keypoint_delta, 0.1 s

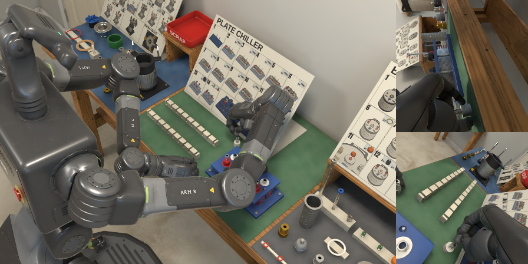R 126 1036 922, -1 100 0, -77 -1 64, 0, tips 15 59 114, 22 46 118, 5 46 115, -10 41 63, -21 39 58. L -22 1088 817, 41 61 67, -87 4 49, 13, tips 15 -27 125, 15 -66 126, 7 -44 68, -10 -41 61, -22 -41 55. Base. Camera 1103, 0 75 67, 100 0 0

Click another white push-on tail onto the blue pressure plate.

R500500500521500482478500518t500466511i503522507m501524509r500500501l500500502 L500500500491500505509499495t500506500i500493500m500500502r500500502l500500502
